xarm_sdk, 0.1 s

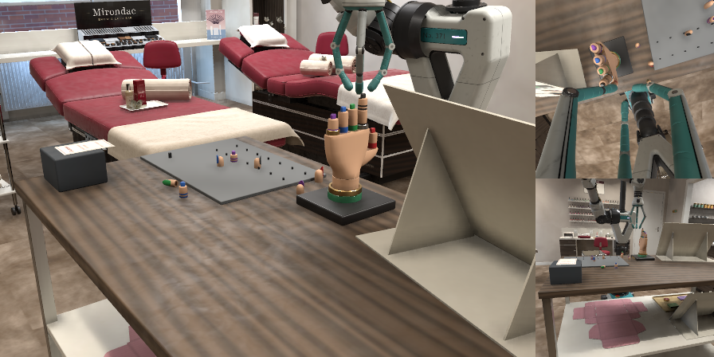R 362 7 1087, 2 0 -100, -77 -64 -1, 33, tips 0 -23 199, 20 12 199, -20 12 200. Base. Camera 1196 757 1285, -59 -74 -33, -78 63 -2
arm.set_servo_cartesian([362.3, 7.0, 1087.2, -179.2, -0.4, -50.5])
arm.set_gripper_position(162)
arm.move_thumb(0.0, -23.0, 199.3)
arm.move_index(19.8, 11.6, 199.1)
arm.move_middle(-20.2, 11.8, 199.5)
base.move(0.0, 0.0, 0.0)

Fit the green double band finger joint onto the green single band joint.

arm.set_servo_cartesian([334.9, -22.9, 1043.1, -179.7, -0.2, -54.5])
arm.set_gripper_position(163)
arm.move_thumb(0.0, -22.6, 199.5)
arm.move_index(19.5, 11.2, 199.5)
arm.move_middle(-20.2, 11.3, 199.6)
base.move(0.0, 0.1, 0.0)
